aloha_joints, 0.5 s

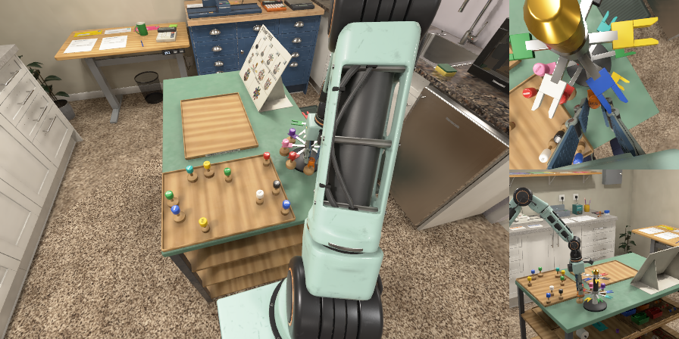R joints 20 31 -10 109 11 35 -18, 471 -226 115, 10 -3 -99, -31 -95 0, 24. Torso joints 431. Base. Head -15 50. Camera -5 115 703, 62 -17 -77, -26 -97 0
[0.341, 0.542, -0.175, 1.902, 0.188, 0.606, -0.317, 0.18, 0.431, 0.000, 0.000, 0.000, -0.261, 0.872]

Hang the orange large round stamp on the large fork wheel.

[0.342, 0.542, -0.174, 1.903, 0.188, 0.604, -0.317, 0.29, 0.431, 0.000, 0.000, 0.000, -0.260, 0.871]
